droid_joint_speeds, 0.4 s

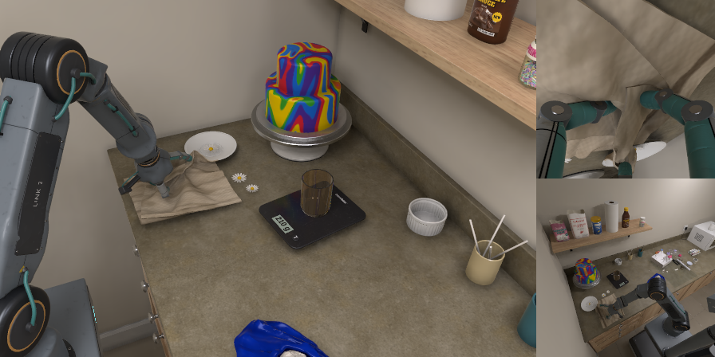R joints -48 33 115 46 7 -85, 415 427 20, 24 39 -89, 4 91 41, 74, tips 0 -18 144, 22 13 146, -79 45 142. Torso joints 530. Camera 253 -604 844, 32 71 -62, 92 -40 1

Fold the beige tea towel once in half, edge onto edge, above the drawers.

[-0.01, -0.08, -0.05, -0.69, 0.11, 0.65, 0.39, 0.000, 0.000, 0.000, 0.000, 0.000, 0.000, 0.000, 0.000, 0.000, 0.000]
